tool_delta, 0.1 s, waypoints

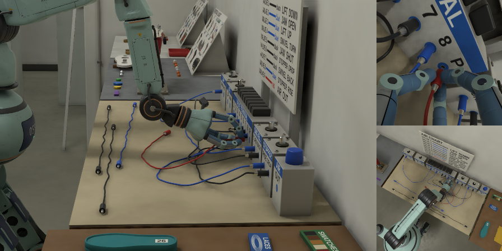R 147 509 1653, 93 36 3, 21 -47 -86, 8, tips 0 -14 145, 9 5 144, -10 7 145. Base. Camera 1344, 1 28 96, 100 -2 0

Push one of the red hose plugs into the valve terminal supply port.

R500501502500501500492t500512494i486492491m515490491 B500499500
